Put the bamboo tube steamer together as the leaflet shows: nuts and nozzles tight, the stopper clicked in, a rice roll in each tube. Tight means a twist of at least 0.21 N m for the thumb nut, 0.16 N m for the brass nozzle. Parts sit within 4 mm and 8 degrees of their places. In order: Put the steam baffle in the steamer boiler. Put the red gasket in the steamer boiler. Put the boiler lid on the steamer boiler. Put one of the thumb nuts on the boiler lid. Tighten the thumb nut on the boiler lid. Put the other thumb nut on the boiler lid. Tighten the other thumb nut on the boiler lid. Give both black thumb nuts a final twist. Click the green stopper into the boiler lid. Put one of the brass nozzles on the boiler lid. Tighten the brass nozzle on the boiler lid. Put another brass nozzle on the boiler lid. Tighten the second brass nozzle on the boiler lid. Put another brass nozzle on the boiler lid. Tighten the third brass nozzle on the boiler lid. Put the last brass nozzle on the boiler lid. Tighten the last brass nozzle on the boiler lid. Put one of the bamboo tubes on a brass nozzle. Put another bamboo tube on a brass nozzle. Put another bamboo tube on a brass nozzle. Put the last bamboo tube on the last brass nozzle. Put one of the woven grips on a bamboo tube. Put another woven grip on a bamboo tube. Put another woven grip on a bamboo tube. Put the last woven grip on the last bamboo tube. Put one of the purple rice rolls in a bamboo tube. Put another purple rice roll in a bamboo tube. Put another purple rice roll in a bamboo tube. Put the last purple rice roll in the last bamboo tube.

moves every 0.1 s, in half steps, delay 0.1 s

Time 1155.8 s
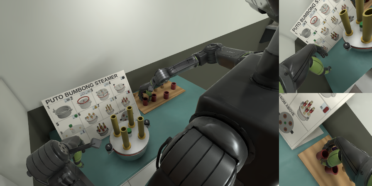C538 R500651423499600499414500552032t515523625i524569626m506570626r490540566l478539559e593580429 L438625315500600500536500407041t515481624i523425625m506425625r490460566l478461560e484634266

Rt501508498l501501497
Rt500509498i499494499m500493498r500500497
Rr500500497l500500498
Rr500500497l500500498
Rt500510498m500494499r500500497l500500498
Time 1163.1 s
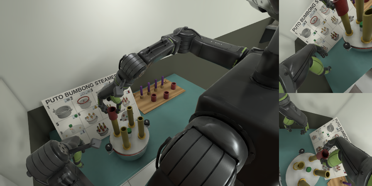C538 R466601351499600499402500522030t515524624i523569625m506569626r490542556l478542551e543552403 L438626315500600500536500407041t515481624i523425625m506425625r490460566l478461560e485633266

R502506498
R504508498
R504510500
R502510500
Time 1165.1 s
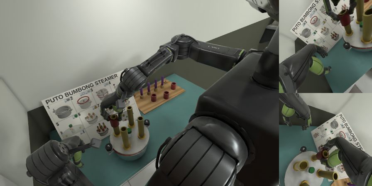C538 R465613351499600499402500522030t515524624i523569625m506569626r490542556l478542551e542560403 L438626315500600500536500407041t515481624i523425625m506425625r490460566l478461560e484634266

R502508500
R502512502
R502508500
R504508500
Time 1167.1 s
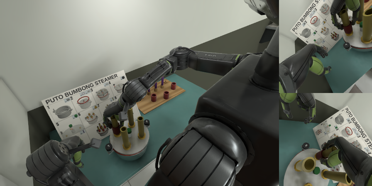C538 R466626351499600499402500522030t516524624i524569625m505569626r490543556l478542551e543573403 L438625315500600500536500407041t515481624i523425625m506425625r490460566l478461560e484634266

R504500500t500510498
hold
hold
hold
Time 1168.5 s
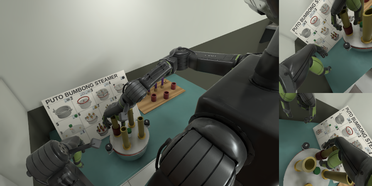C538 R466626351499600499402500522048t515515625i524578625m506578626r490542560l478540554e543573403 L438626315500600500536500407041t515481624i523425625m506425625r490460566l478461560e484634266

Rm500499500r500498504l501499504
Rr500500502
Rr500500502
Rl500500501
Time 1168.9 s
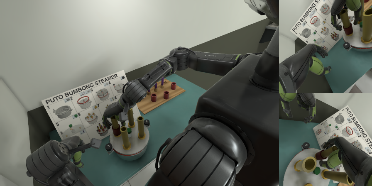C538 R466626351499600499402500522047t515515625i524578625m506578626r490540565l479539559e543573403 L438626315500600500536500407041t515481624i523425625m506425625r490460566l478461560e484634266

Rr500500502
hold
R502494500
R504486500
R504476500
R502466500
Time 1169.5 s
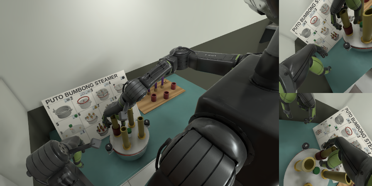C538 R466625351499600499402500522047t515515625i524578625m506578626r490540566l479539560e543573403 L438626315500600500536500407041t515481624i523425625m506425625r490460566l478461560e484634266

R502460500
R502456498
R502454498
R504456500
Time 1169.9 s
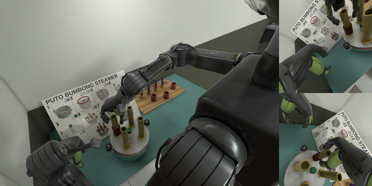C538 R465616351499600499402499522047t515515625i524578625m506578626r490540566l479539560e543569403 L438626315500600500536500407041t515481624i523425625m506425625r490460566l478461560e484634266

R504454500
R504454498
R506454502e500464500
R508456510e506450504 Le504496498
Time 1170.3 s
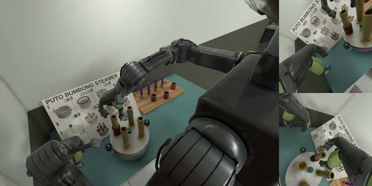C538 R466607351499600499402500522047t515515625i524578625m506578626r490540566l479539560e542564403 L438626315500600500536500407041t515481624i523425625m506425625r490460566l478461560e484634266

R519462527500502500500m500501500
R534480548500506500500e534478532
R543484566500510500500i500501500
R547494572500510500500
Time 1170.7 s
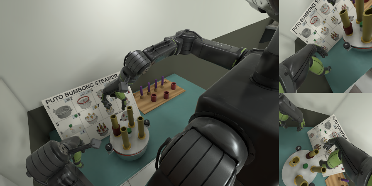C538 R470601358499600499403499525048t515515625i524578625m506578626r490540566l479539560e547556407 L438625315500600500536500407041t515481624i523425625m506425625r490460566l478461560e485633266

R547500572500508500500t500499500
R547500568502508500500
R547498568502508498500m500501500
R545498570500508498500
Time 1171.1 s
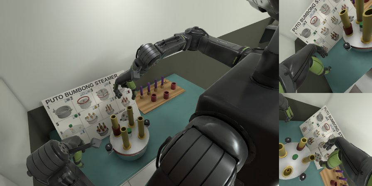C538 R480601373499600500405499531049t515515625i524579625m506578626r490540566l479539560e559557417 L438625315500600500536500407041t515481624i523425625m506425625r490460566l478461560e485633266

R545504570500508500500e564502533
R547512568500508500500
R547522566500508500500
R543532562
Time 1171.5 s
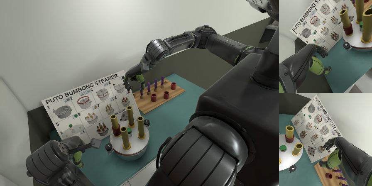C538 R489603388499600500407499537049t515515625i524579625m506579626r490540566l479539560e573558425 L438626315500600500536500407041t515481624i523425625m506425625r490460566l478461560e485633266

R543538560500504500500
R543538562500504500500
R543538562500504500500e563518513
R543538562500504500500
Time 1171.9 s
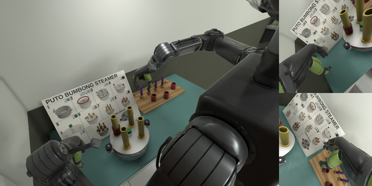C538 R498611402499600499408499540049t515515625i524579625m506579626r490540566l479539560e587564429 L438626315500600500536500407041t515481624i523425625m506425625r490460566l478461560e485633266

R543538562500506500500
R543538562
R543540560500504500500
R543540560502504500500
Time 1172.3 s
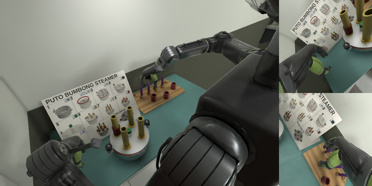C538 R507620415499600499410500543049t515515625i524579625m506579626r490540566l479539560e601568431 L438625315500600500536500407041t515481624i523425625m506425625r490460566l478461560e484634266

R539540558502504500500e544510496
R535542554500504500500
R524544545500504500500
R511550527
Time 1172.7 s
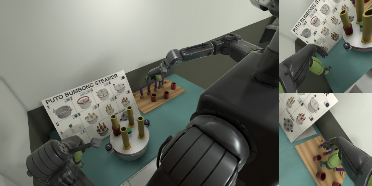C538 R515629428499600500411500546049t515515625i524579625m506579626r490540566l479539560e611570430 L438625315500600500536500407041t515481624i523425625m506425625r490460566l478461560e485633266

R499544516
R494538508
R496532504
R498524500
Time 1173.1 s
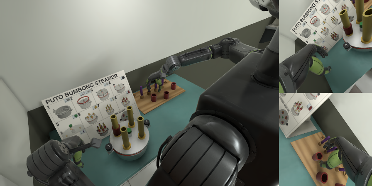C538 R514639431500600500411500546049t515515625i524579625m506579626r490540566l479539560e612575429 L438625315500600500536500407041t515481624i523425625m506425625r490460566l478461560e485633266

R500518500
R502516498
R502514498
R502510498
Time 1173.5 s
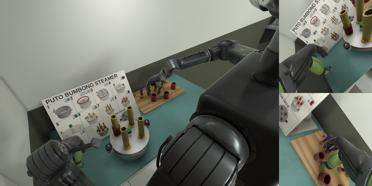C538 R514643431500600500411500546049t515515625i524579625m506579626r490540566l479539560e611578429 L438625315500600500536500407041t515481624i523425625m506425625r490460566l478461560e485633266

R502506500
hold
hold
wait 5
R502502498
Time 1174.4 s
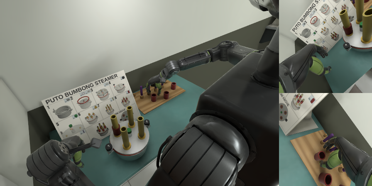C538 R514645432499600500411500546049t515515625i524579625m506579626r490540566l479539560e611578429 L438625315500600500536500407041t515481624i523425625m506425625r490460566l478461560e485633266

R502508498
R502514500
R504518500
R504518498e496504500
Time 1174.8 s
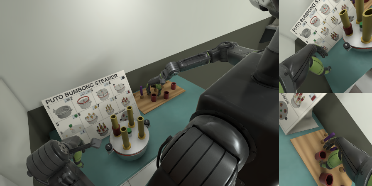C538 R514647432500600500411500546049t515515625i524579625m506579626r490540566l479539560e610579429 L438625315500600500536500407041t515481624i523425625m506425625r490460566l478461560e485633266

R502516498
R500510500
R500506498
hold
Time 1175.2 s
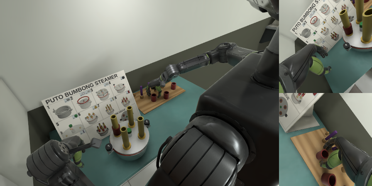C538 R515651432500600500411500546049t515515625i524579625m506579626r490540566l479539560e610581429 L438625315500600500536500407041t515481624i523425625m506425625r490460566l478461560e485633266

hold
R502498500
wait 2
Rt500512500i500488500m500487500
hold
Rt500512500i500489500m500488500
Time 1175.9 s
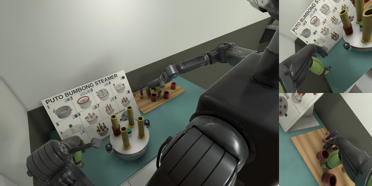C538 R514651432499600500411500546045t515516625i524576626m506577626r490540566l479539560e610581429 L438625315500600500536500407041t515481624i523425625m506425625r490460566l478461560e485633266

Rt500504499i499498499m500498499r500500499
Rt501508498i499497499m500498498r500500497l500501498
Rt501510497m500497497l501500497
Rt501511498i499494499m500495498r500500497l501500497
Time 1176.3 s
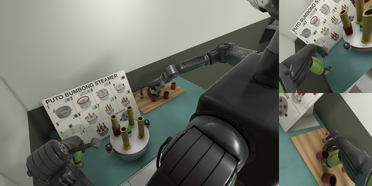C538 R514651432500600500411500546031t515523625i524569625m506569626r490540565l479539559e610581429 L438625315500600500536500407041t515481624i523425625m506425625r490460566l478461560e485633266

Rr500500497l501500497
Rm500494499r500500497
Rr500500497l500500498
Rm500495499r500500497l500500498
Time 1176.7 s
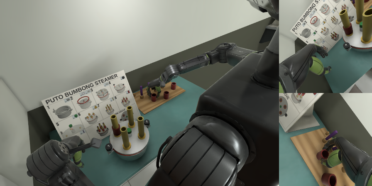C538 R514651432499600500411500546030t515524624i524569625m506569625r490540561l479539555e610581429 L438625315500600500536500407041t515481624i523425625m506425625r490460566l478461560e485633266

hold
Rr500501498l500501498
R502494498
R502484498
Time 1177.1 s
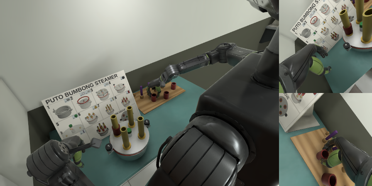C538 R515651432500600500411500546030t515524625i524569625m506569625r491540558l479540553e610581429 L438625315500600500536500407041t515481624i523425625m506425625r490460566l478461560e485633266

R502472498r499501499l500501499
R504464500
R504458498
R502454496r500501499l500501499
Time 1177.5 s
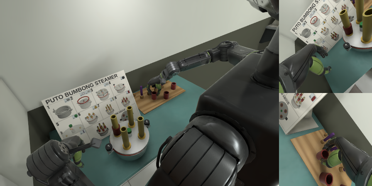C538 R515645431499600500411500546030t515524625i524569625m506569625r490541557l479541552e611579429 L438625315500600500536500407041t515481624i523425625m506425625r490460566l478461560e485633266

R500450492
R499448486
R495446476500498500500r500502499e494474504
R490444460500496500500
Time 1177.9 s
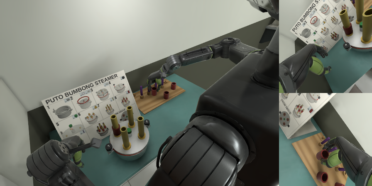C538 R514635429499600500411500546030t515524625i524569625m506569625r490542556l478542551e612575429 L438625315500600500536500407041t515481624i523425625m506425625r490460566l478461560e485633266

R483444447500496500500
R479448439500496500500
R479452437500494500500
R481454435
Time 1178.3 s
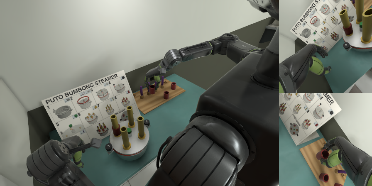C538 R511623418499600500410499543030t515524624i524569625m506569625r490543556l478542551e607570430 L438625315500600500536500407041t515481624i523425625m506425625r490460566l478461560e485633266

R481452435500496500500e458474502
R481452433498494500500
R481452435498494500500
R483454437500494498500
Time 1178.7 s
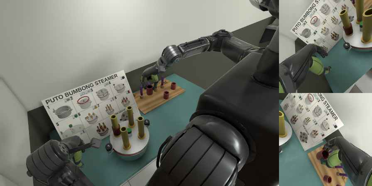C538 R506614404499600499408499540030t515524624i524569625m506569625r490543556l478542551e599565431 L438625315500600500536500407041t515481624i523425625m506425625r490460566l478461560e485633266

R483454439
R483454439500496500500
R481454437498494500500
R481452437500494500500e445466485
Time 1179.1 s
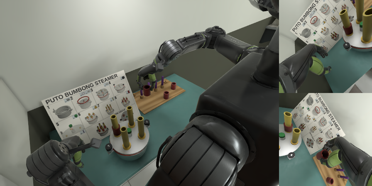C538 R502604391500600500407500536030t515524624i524569625m506569625r490543556l478542551e587560429 L438626315500600500536500407041t515481624i523425625m506425625r490460566l478461560e485633266

R479456435500494500500
R479468431500494500500
R477478429500492500500
R475484427500492502500
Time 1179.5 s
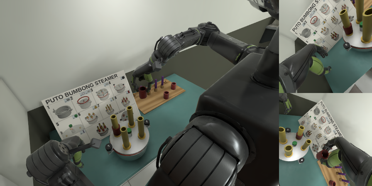C538 R497596376500600500405500532030t515524624i524569625m506569625r490543556l478542551e575554425 L438626315500600500536500407041t515481624i523425625m506425625r490460566l478461560e485633266

R475490427498492502500e440484467
R473490427498492500500
R473490429500492500500
R473490429500492502500
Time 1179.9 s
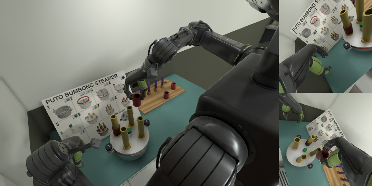C538 R490594361500600499404500526030t515524624i524569625m506569625r490543556l478542551e561551418 L438626315500600500536500407041t515481624i523425625m506425625r490460566l478461560e485633266

R473496431500494502500
R475498433500496500500
R473500437500496500500t500511498i500495499e454480450
R471500439e461458448
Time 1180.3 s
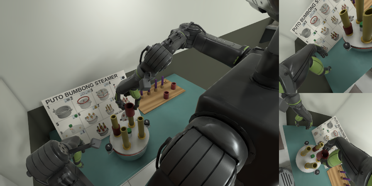C538 R484594346500600499402500522030t515524624i524569625m506568625r490543556l478542551e549549408 L438626315500600500536500407041t515481624i523425625m506425625r490460566l478461560e484633266

R476502449500498502500e472456451
R486506463500498502500e482470465
R495508478
R497508488
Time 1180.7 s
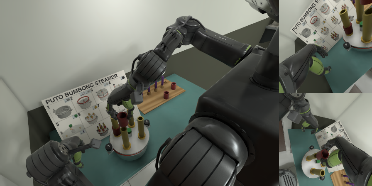C538 R479595336500600500402500521030t514524625i524569625m507569626r490543556l478542551e543542398 L438626315500600500536500407041t515481624i523425625m506425625r490460566l478461560e485634266

R498510494
R500510496
R504508498
R504506500
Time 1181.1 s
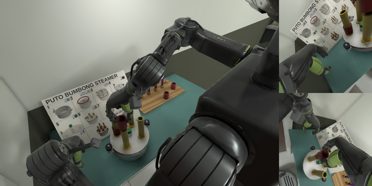C538 R478598335500600500402500521030t514524625i524569625m507569626r490543556l478542551e541542397 L438625315500600500536500407041t515481624i523425625m506425625r490460566l478461560e484633266

R504504500
hold
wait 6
R502500500t502510498m499496499
R504502498498500500500
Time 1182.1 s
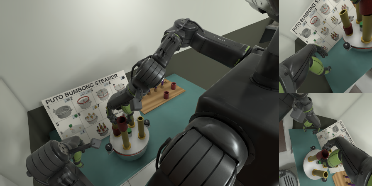C538 R478599335499600499402500521030t514524625i524569625m507569626r490543556l478542551e541543397 L438626315500600500536500407041t515481624i523425625m506425625r490460566l478461560e484633266

R504504498
R502504500
R502502500
hold
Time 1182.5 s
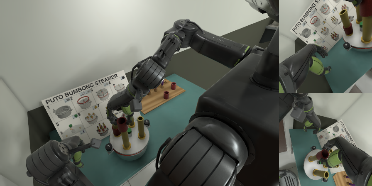C538 R478600334499600499402500521030t515524625i524569626m506569626r490543556l478542551e541544397 L438626315500600500536500407041t515481624i523425625m506425625r490460566l478461560e484633266

R504500500
hold
R504498500
hold
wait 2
